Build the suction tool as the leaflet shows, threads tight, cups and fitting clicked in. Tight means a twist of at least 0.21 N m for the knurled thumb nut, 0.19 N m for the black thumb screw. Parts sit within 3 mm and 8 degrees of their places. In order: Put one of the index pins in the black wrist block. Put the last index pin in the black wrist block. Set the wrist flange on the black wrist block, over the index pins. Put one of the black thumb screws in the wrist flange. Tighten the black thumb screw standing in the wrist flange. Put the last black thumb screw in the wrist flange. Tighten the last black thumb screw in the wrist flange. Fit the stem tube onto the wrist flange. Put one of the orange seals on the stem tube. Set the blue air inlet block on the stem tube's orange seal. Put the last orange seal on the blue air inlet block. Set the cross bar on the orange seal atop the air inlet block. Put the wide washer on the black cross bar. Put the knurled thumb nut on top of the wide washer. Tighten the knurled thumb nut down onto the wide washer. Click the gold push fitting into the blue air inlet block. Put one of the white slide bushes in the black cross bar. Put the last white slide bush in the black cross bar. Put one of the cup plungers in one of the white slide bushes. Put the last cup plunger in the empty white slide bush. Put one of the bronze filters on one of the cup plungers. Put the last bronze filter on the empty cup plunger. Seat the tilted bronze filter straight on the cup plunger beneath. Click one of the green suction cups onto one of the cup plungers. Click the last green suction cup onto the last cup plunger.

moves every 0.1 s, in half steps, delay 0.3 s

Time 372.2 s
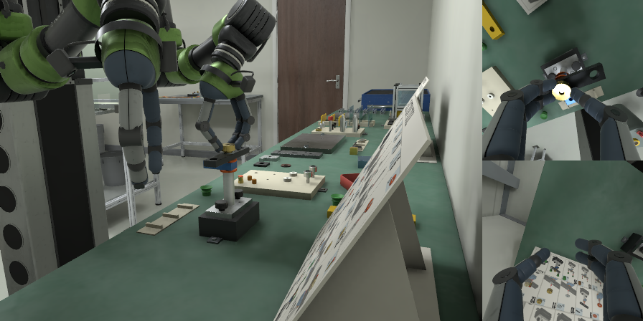C513 R473521356500600500488500599038t500472645i512527647m488527647e403493420 L493530437503600502416504446019t500519643i512483645m488483645e453492512

Lt500479491i500518493m500517494
Lt500492497i500506498m500506498
Lt500501500i500499500m500499500
L499496503498500501500t500502500i500498500m500498500
L499498503498492501500t500503500i500497500m500497500
L500500500500452500500t500503500i500497500m500497500
L500500500500406500500t500504500i500496500m500495500
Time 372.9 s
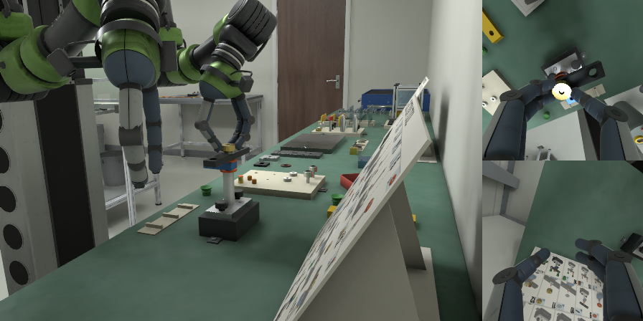C513 R473521356500600500488500599038t500472645i512527647m488527647e403493420 L493530437503600502414504448022t500521644i512481646m488482645e454492511

L500500500500368500500t500502500i500496500
L499500503500350500500t500502501m500496500
L499498503497344499500m500498500
L501496502497350499500t500499502i500503501m500503501
L500496500495390497500t500490501i500511501m500510501
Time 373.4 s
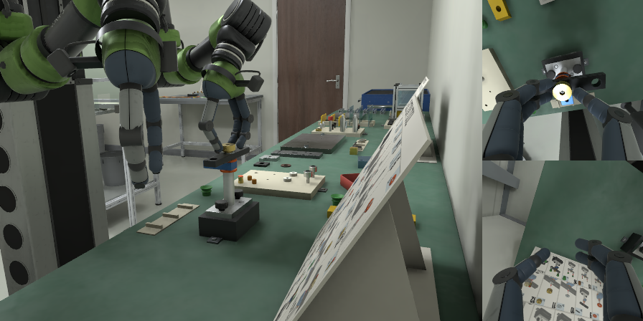C513 R473521356500600500488500599038t500472645i512527647m488527647e403493420 L493530437502600504440504420032t500525644i512476646m488477646e450493515

Lm500510501
Lt500492497i500505498m500505498
L498500501499500498500t500483492i500510495m500510495
L497502503500546500500t500474486i500518491m500518491
L497500503502592499500t500474486i500520491m500520491
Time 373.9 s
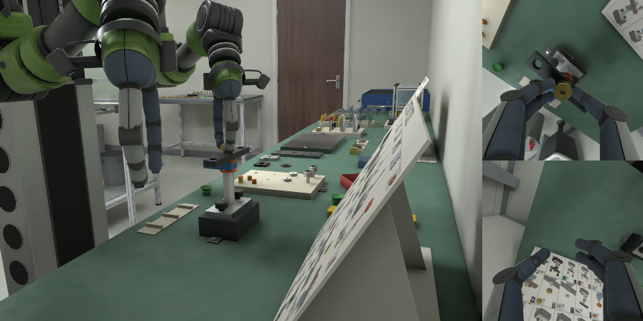C513 R472521356500600500488500599038t500472645i512527647m488527647e403493420 L493530437499600503523504403023t500522646i512482647m488481647e444493523

L495498506500632500500t500473485i500521490m500520491
L497498505500652500500t500473486i500522490
L499496504498660501500m500517493
L499496504497654503500t500474487
L501494502497616503500
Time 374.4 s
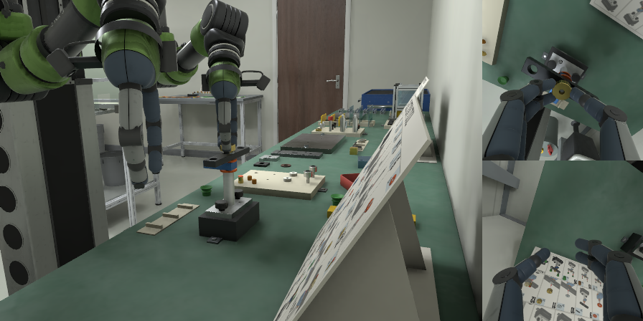C513 R472521356500600500488500599038t500472645i512527647m488527647e403493420 L493530437500600505490505401018t500518643i512482646m488484645e446493521

L501494502
L503494497498532501500i500525489m500513495
hold
Lm500509496
hold
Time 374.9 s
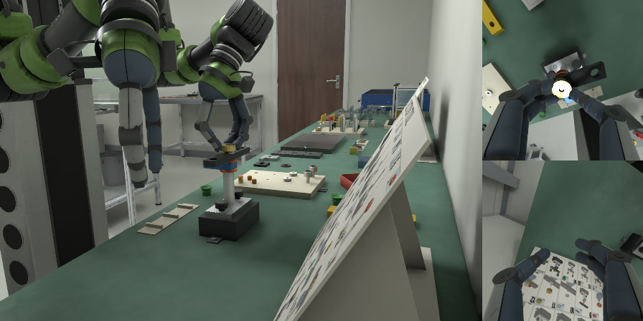C513 R473521356500600500488500599038t500472645i512527647m488527647e403493420 L492530438503600503419504441016t500518643i512480646m488488644e453493512

Lt500481492i500520492m500507497
Lt500493498i500507498m500503499
Lt500501500i500499500m500499500
Lt500502500i500498500m500498500
L503496495t500503500i500497500m500497500
Lt500503500i500496500m500496500
Lt500508501i500495500m500488501
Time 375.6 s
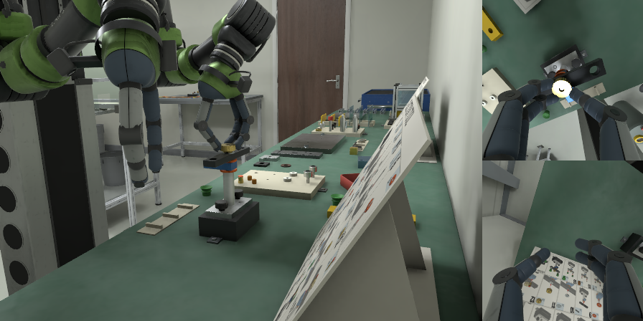C513 R473521357500600500488500599038t500472645i512527647m488527647e403493420 L492530438503600503415504448018t500519643i512479646m488488644e453492511

Lt500508501m500485501
Lt500505501m500487501
Lt500502501m500495501
L499498503500496500500m500500501
L499498503500472500500
